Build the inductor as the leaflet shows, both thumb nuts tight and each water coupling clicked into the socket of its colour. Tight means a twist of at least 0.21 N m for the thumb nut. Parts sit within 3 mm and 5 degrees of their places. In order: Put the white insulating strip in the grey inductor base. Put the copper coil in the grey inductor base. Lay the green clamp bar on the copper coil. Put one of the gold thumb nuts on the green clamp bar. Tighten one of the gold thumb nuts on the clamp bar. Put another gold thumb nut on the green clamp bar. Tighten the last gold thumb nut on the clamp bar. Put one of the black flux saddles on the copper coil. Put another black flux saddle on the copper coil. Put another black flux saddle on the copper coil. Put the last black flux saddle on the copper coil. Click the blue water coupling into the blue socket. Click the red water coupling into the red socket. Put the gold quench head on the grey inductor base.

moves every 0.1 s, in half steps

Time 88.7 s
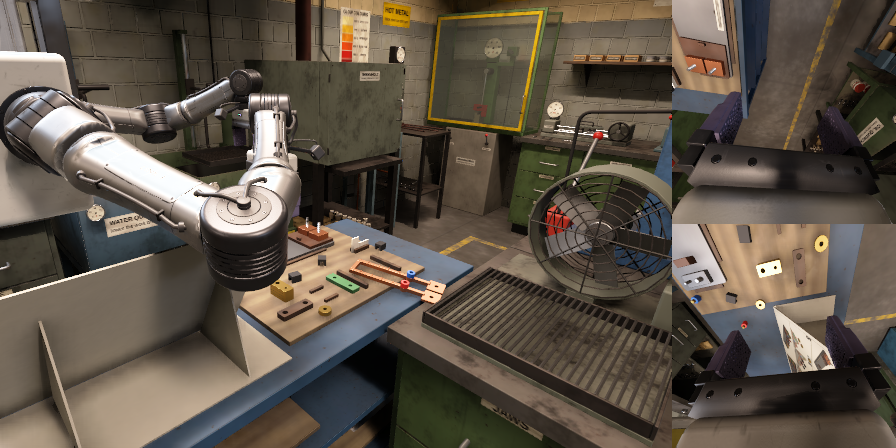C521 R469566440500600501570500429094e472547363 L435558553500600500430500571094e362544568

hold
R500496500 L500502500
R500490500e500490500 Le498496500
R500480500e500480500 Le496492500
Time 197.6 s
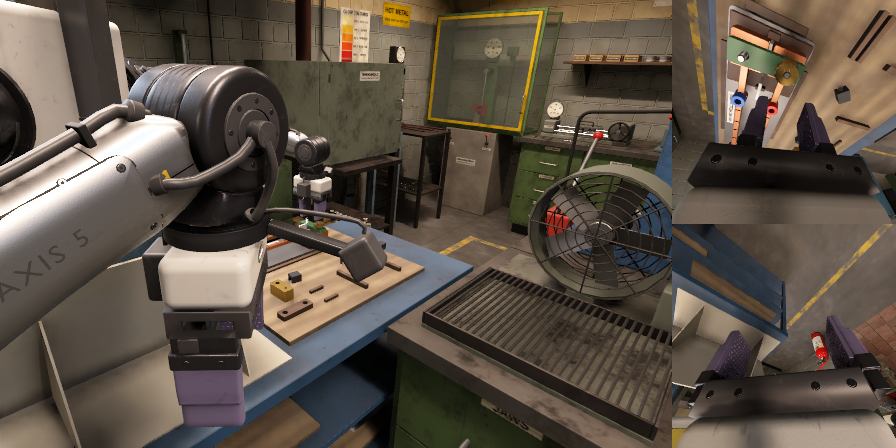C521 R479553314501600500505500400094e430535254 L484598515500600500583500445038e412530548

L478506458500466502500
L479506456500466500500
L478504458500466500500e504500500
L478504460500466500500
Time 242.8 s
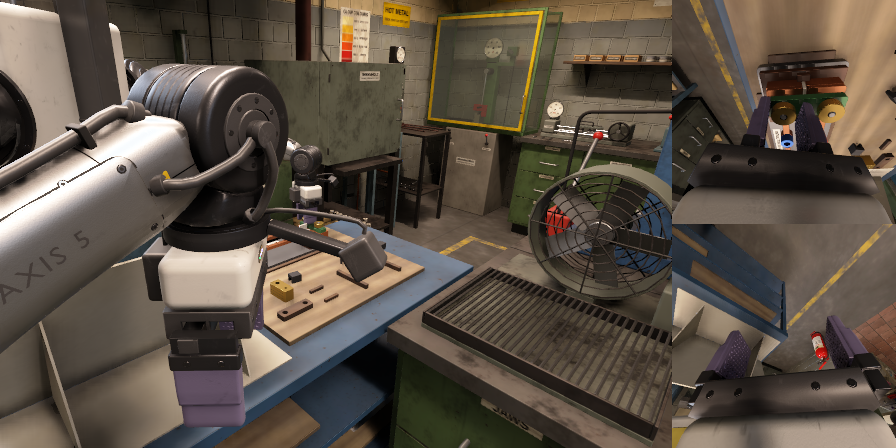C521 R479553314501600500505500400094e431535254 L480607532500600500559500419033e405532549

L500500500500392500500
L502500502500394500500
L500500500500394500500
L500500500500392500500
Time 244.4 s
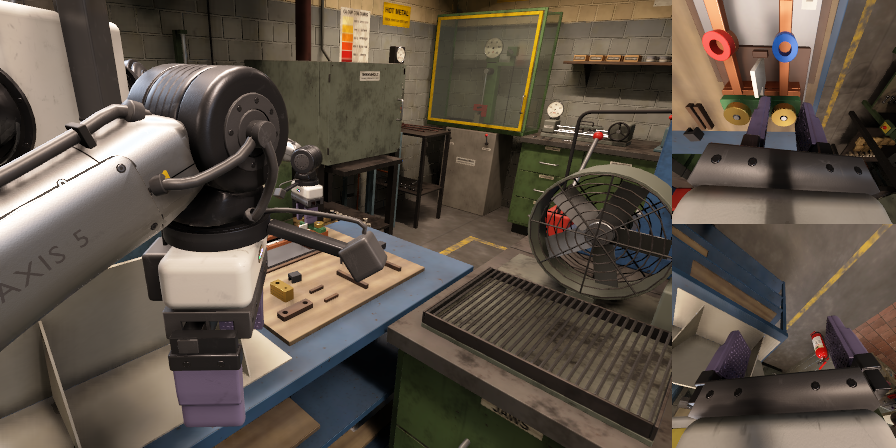C521 R479553314501600500505500400094e430535254 L479607532500600501434500575033e404534549

L500500500500392500500
L500500500500394500500
L500500500500394500500
L500500498500394500500e502498500
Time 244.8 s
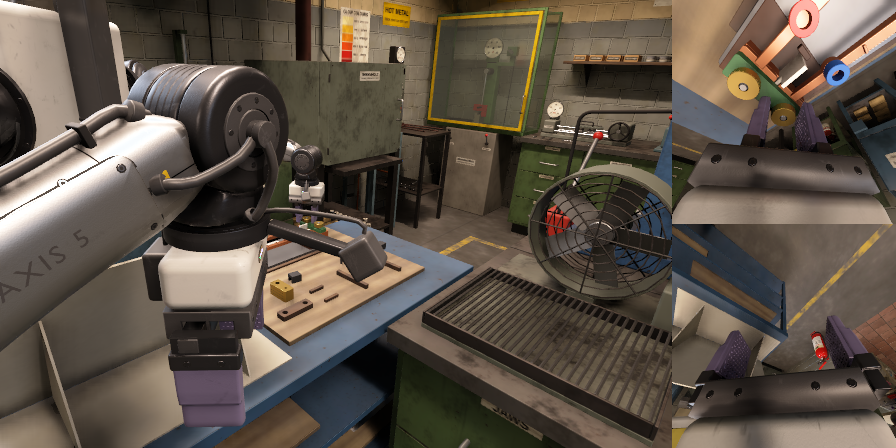C521 R479553314501600500505500400094e430535254 L479607531500600500400500504033e404535549

L500500498500392500500
L500500500500392500500
L500502500500398500500
L500500500500416500500
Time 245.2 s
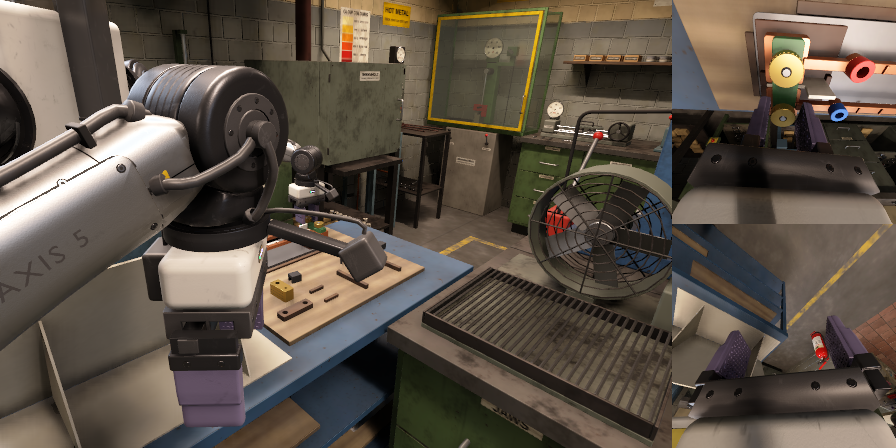C521 R479553314501600500505500400094e430535254 L480607531499600500426499433033e404536549

L500500500500440500500
L500500500500468500500
hold
hold
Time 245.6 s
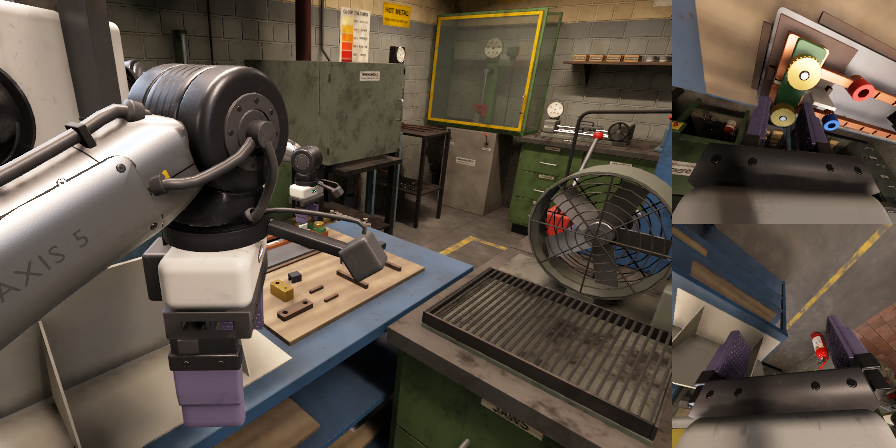C521 R479553314501600500505500400094e430535254 L480607532499600500441499419033e403536548

L500500500500500500467
hold
hold
hold
hold
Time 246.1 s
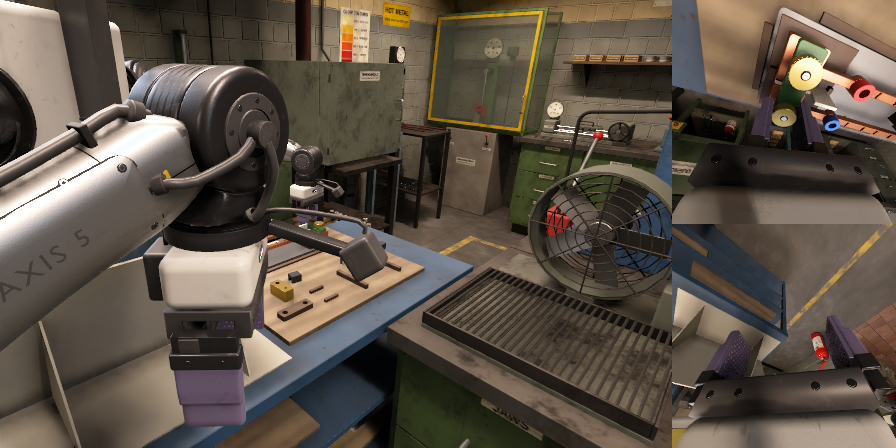C521 R479553314501600500505500400094e430535254 L480607532499600500441500419027e403536548

hold
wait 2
L500500498500522500500
L498500498500548500500
L498500500500574500500
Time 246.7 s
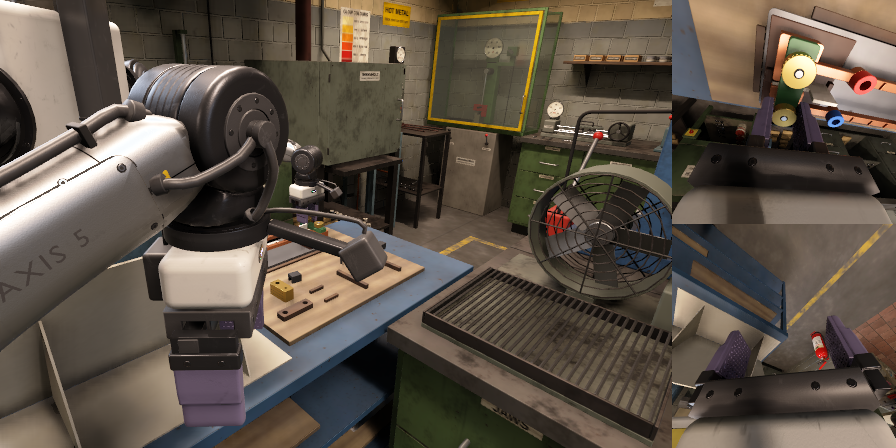C521 R479553314501600500505500400094e430535254 L480607532499600500429500430027e404536548

L498500500500594500500
L498498500500602500500
L498498500500602500500
L498498500500604500500
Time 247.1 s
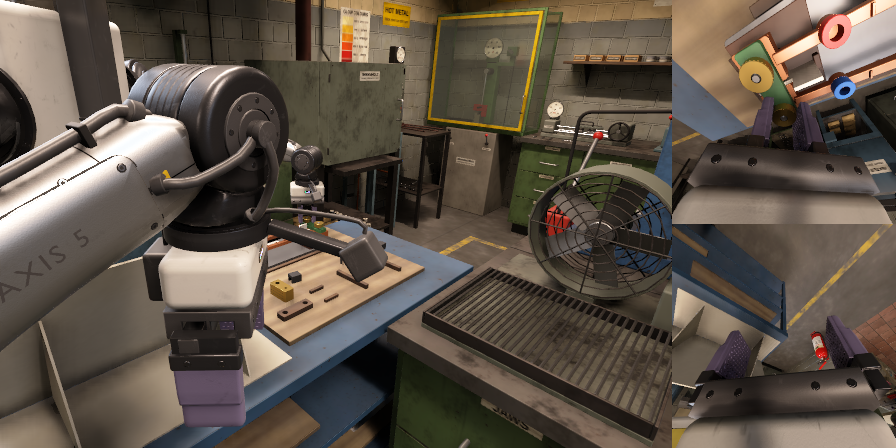C521 R479553314501600500505500400094e430535254 L480607531500600501400500496027e404535549

L498498500500604500500
L498498500500604500500
L498498500500604500500
L498498500500604500500
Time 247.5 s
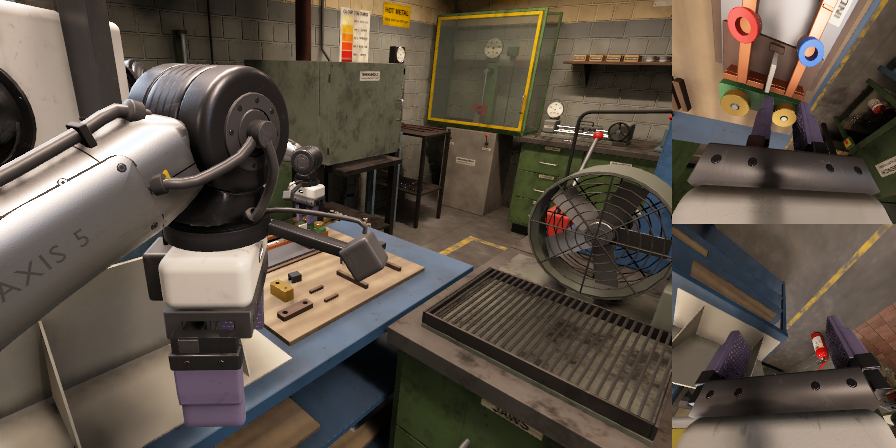C521 R479553314501600500505500400094e430535254 L479607532500600501426500568027e404534549

L498498500500604500500
L498498500500604500500
L498498500500604502500
L498498500500604502500
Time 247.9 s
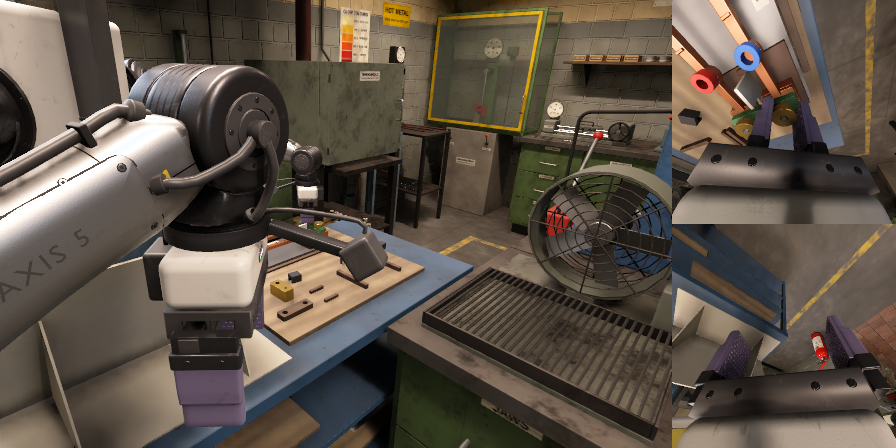C521 R479553314501600500505500400094e430535254 L479607532500600500496500600027e404534549

L498498500500604500500
L498498500500604500500
L498498500500604500500
L500498500500606500500
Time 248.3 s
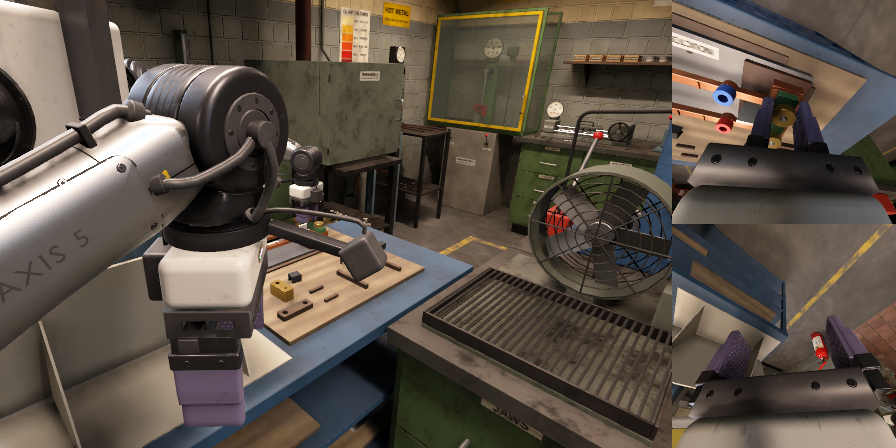C521 R479553314501600500505500400094e430535254 L479607532501600500567500574027e404533549

L498498498500604502500
L500500498500604500500
L500500498498602500500
L498500498500584500500
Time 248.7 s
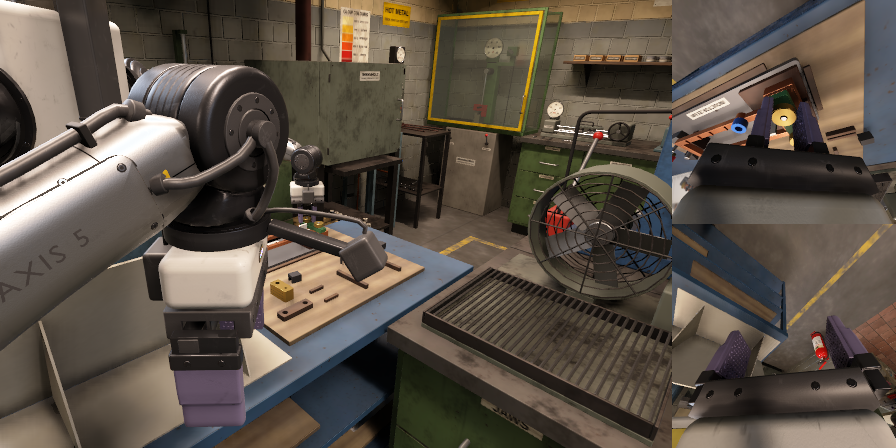C521 R479553314501600500505500400094e430535254 L479607532500600499600500507028e405533549

L498502498500562500500
L498502498500534502500
hold
hold
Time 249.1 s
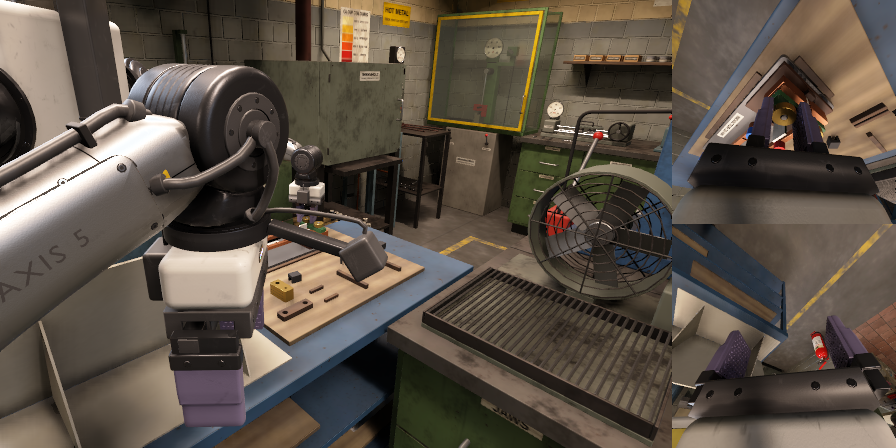C521 R479553314501600500505500400094e430535254 L479607532500600500598500478027e405533549

hold
hold
L500500500500520500500
L500500500500542500500
L500500500500564500500
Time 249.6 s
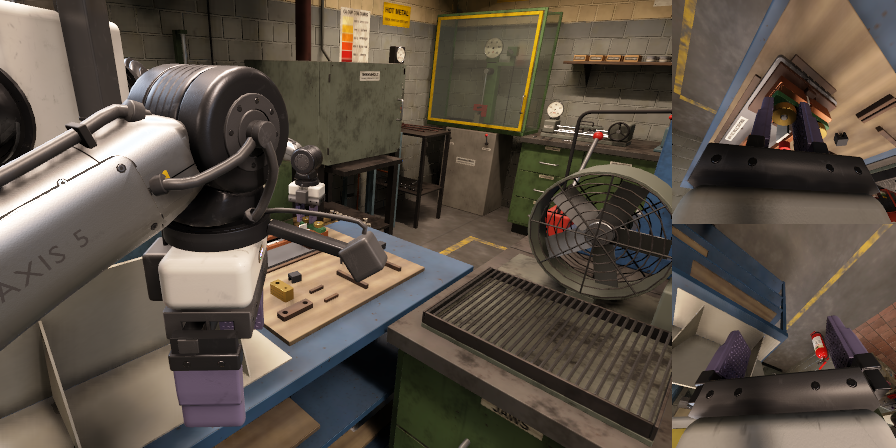C521 R479553314501600500505500400094e430535254 L479607532500600500593500464027e405532549

L498500500500580500500
L498500500500574500500
L500500500500554500500
L500500500500528500500
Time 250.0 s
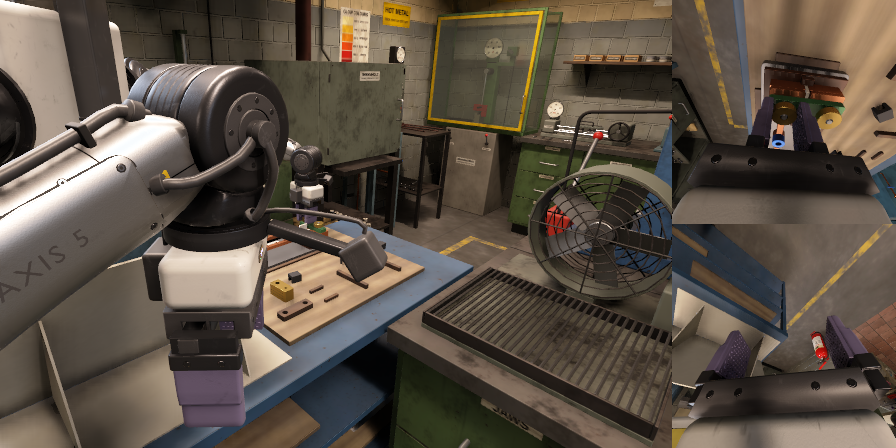C521 R479553314501600500505500400094e430535254 L479607532500600500565500424027e405532549

L500500500500510500500
hold
hold
hold
L500500500500518500500
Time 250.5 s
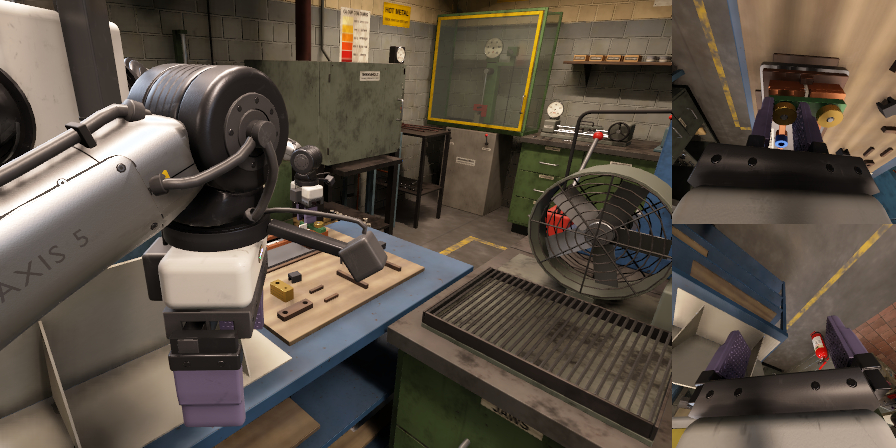C521 R479553314501600500505500400094e430535254 L480607532500600500562500421026e405532549

L500500500500536500500
L500500500500554500500
L500500500500564500500
L500500500500556500500
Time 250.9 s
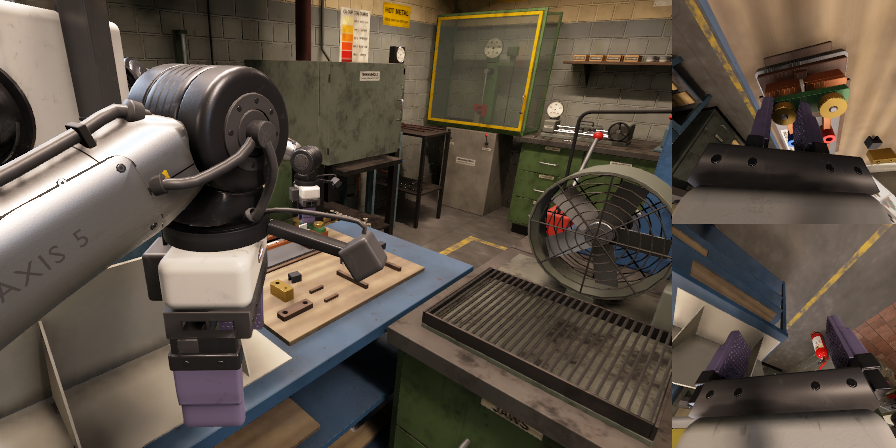C521 R479553314501600500505500400094e430535254 L480607532500600500530500404027e405532549

L500500500500542500500
L500500500500524500500
hold
hold
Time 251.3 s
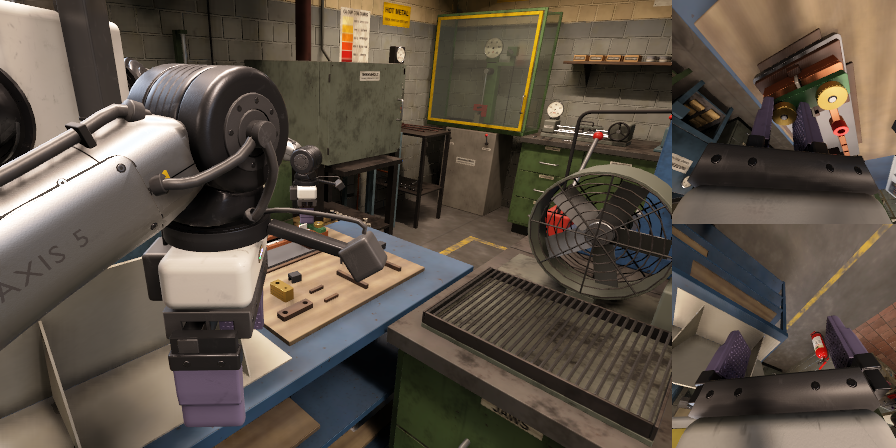C521 R479553314501600500505500400094e430535254 L480607532500600500511500401027e405532549

hold
hold
L500500500500500500514
L500500500500500500506
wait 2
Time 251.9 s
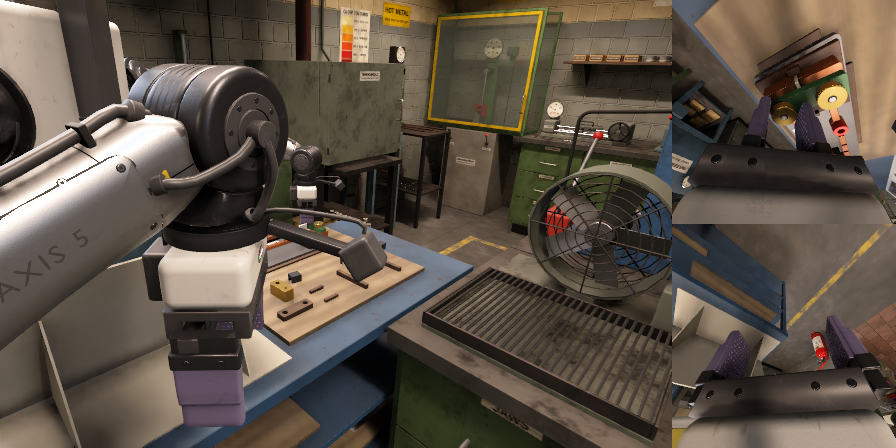C521 R479553314501600500505500400094e430535254 L480607532500600500511500401033e405532549

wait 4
L502494500
L502488500
L500476500
L500466502
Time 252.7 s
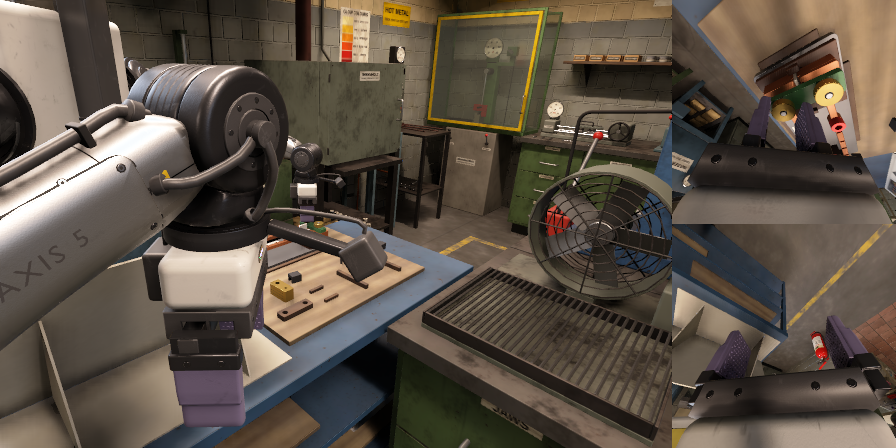C521 R479553314501600500505500400094e430535254 L480604532500600500511500401033e405530550

L506462502500498500500
L512468500498496500500
L522478496500492500500
L532490492500488500500
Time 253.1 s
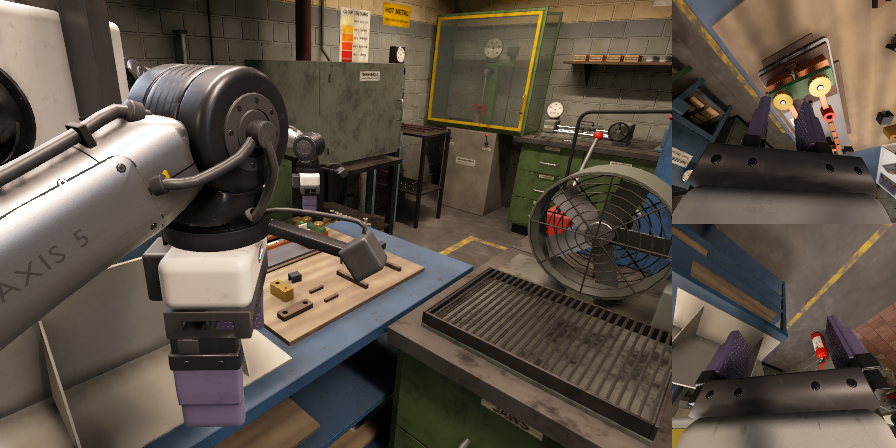C521 R479553314501600500505500400094e430535254 L482598532500600500514500401033e405529550

L542500488500484500500
L550504487500480500500
L560506485500476500500e552546481
L568506483500474500500
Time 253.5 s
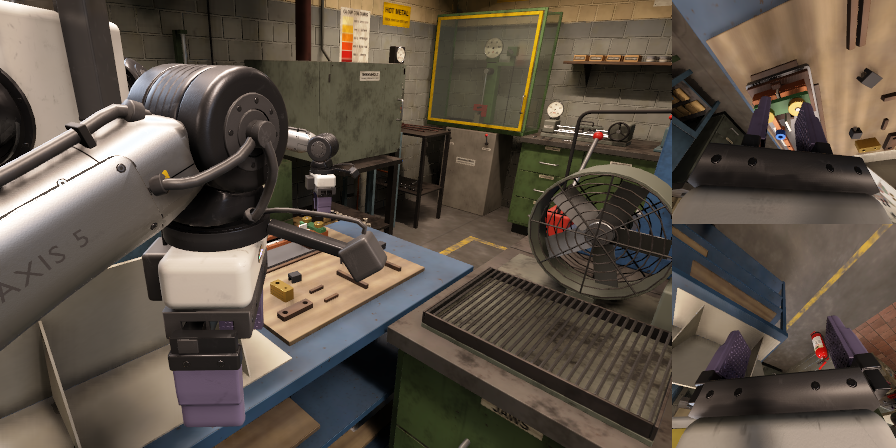C521 R479553314501600500505500400094e431535254 L493598529500600500528500404033e414538546

L572506483500472500500
L570508485500472500500
L568510483502472500500
L568510483502472500500
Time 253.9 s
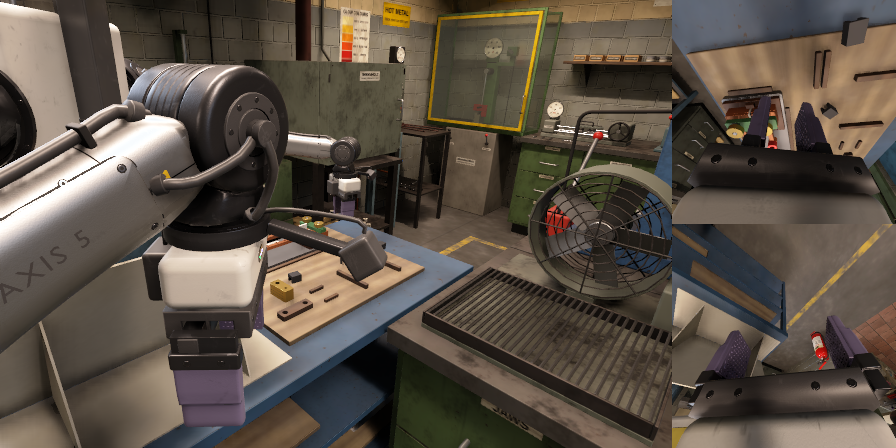C521 R479553314501600500505500400094e431535254 L508600526499600499548500412033e428548539

L570508483500470500500
L570504485500472500500
L568504485502474500500
L562506485502476498500
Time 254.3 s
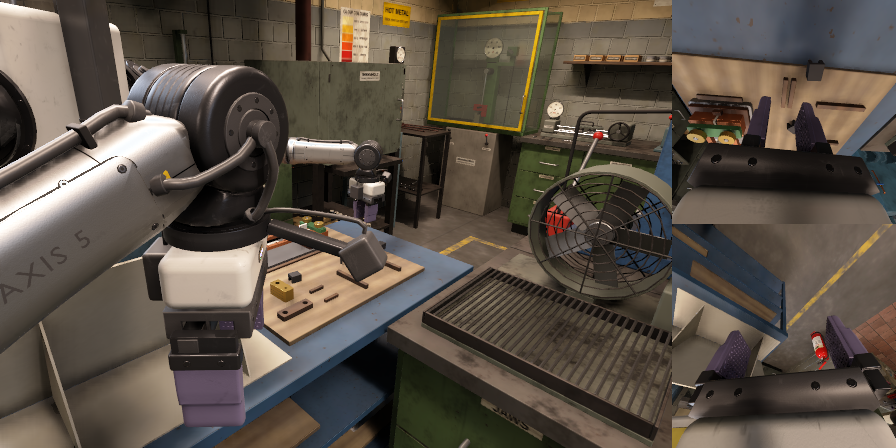C521 R479553314501600500505500400094e431535254 L524601522499600499566500425033e442552530

L554510487500478498500
L546516489500482500500
L534528492502488500500
L520538496502492500500
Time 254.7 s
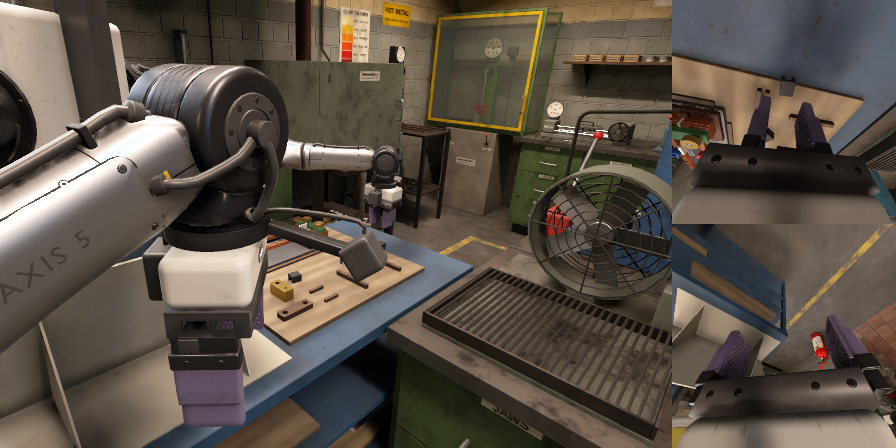C521 R479553314501600500505500400094e431535254 L534605519499600500575500434033e452554521

L508540500
L502538500500498498500
L502536498
L500534496
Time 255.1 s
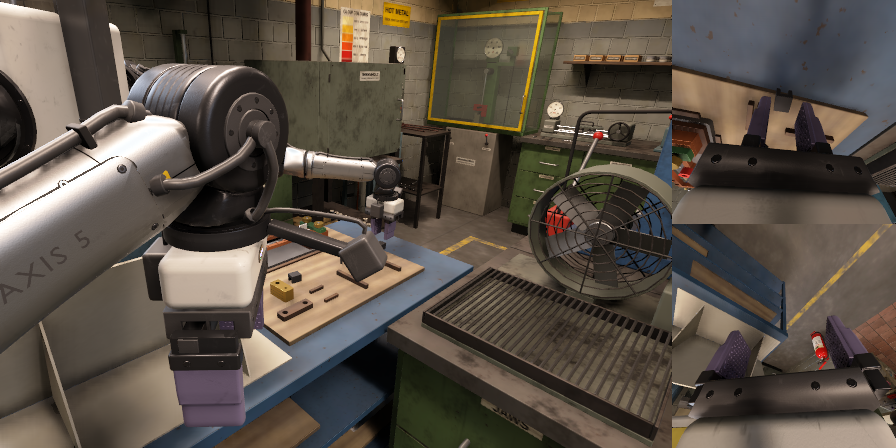C521 R479553314501600500505500400094e431535254 L535613519500600500577500436033e454557518

L500532496
L498528500
L498520502
L500514502
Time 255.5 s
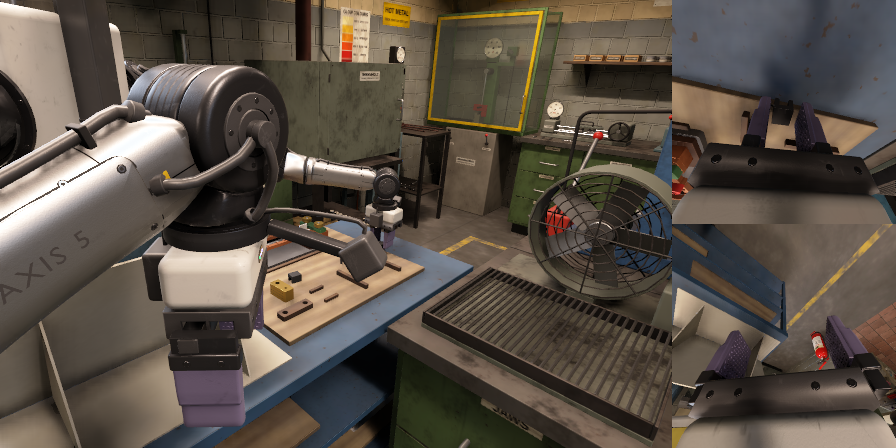C521 R479553314501600500505500400094e431535254 L535619519500600500577500436033e454559516

hold
L500502498
hold
hold
